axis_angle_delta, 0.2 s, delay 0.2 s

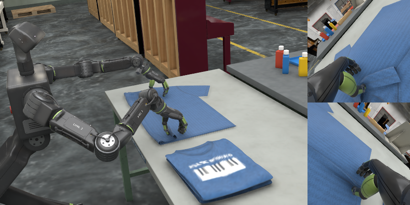R 585 -240 829, 1 1 -100, 100 0 1, 40, tips 15 19 124, 21 74 125, 4 75 125, -12 75 122, -28 77 109. L 677 214 829, -1 0 -100, -91 42 1, 40, tips 15 -19 124, 21 -74 125, 4 -74 125, -12 -75 122, -28 -77 109. Base. Camera 66 -1673 1611, 27 88 -39, 94 -33 -9

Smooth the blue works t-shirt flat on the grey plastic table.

right position: 2.3 0.0 0.8; rotation: -0.20 -0.98 -0.07 0.1; gripper: 4.0; thumb: 0.0 -0.1 0.0; index: 0.0 0.0 0.0; middle: 0.0 0.0 0.0; ring: 0.0 0.1 0.1; little: 0.0 0.0 0.0
left position: 2.2 -0.9 0.8; rotation: 0.41 -0.91 -0.10 0.1; gripper: 4.1; thumb: 0.0 0.0 0.0; index: 0.0 0.0 0.0; middle: 0.0 0.0 0.0; ring: 0.0 0.0 0.0; little: 0.0 0.0 0.0
